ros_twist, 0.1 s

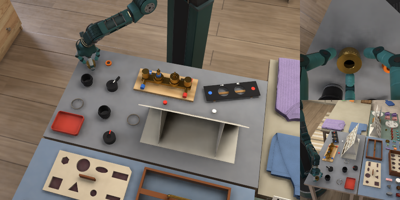R 451 -105 25, 0 0 -100, -66 75 0, 57, tips 0 -37 153, 32 18 153, -32 18 153. Base. Camera 807 928 1321, -30 -43 -85, -79 61 -3

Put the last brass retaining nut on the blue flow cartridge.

twist: {linear: {x: 0.000, y: 0.000, z: 0.000}, angular: {x: 0.00, y: 0.00, z: 0.00}}
gripper: {position: 0.053}
thumb: {thumb_x: 0.000, thumb_y: 0.024, thumb_z: 0.000}
index: {index_x: -0.025, index_y: -0.021, index_z: 0.001}
middle: {middle_x: 0.025, middle_y: -0.021, middle_z: 0.001}
cmd_vel: {linear: {x: 0.000, y: 0.000}, angular: {z: 0.00}}
